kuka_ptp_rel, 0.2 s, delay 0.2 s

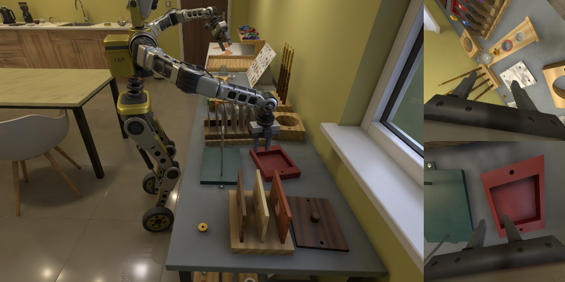R joints 74 63 -92 54 94 -73 -95, 468 -543 97, 1 0 -100, 100 -8 1, 38. L joints 109 51 -96 97 -71 63 -117, 518 149 365, 32 -48 -82, -20 81 -55, 75. Torso joints 436. Base. Camera 80 -1260 653, 20 81 -55, 97 -24 0

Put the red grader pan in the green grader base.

R: PTP_REL {A1 -0.01, A2 -0.04, A3 0.01, A4 -0.07, A5 0.00, A6 -0.01, A7 -0.03}
L: PTP_REL {A1 -0.01, A2 -0.03, A3 0.00, A4 -0.05, A5 0.01, A6 0.00, A7 -0.02}
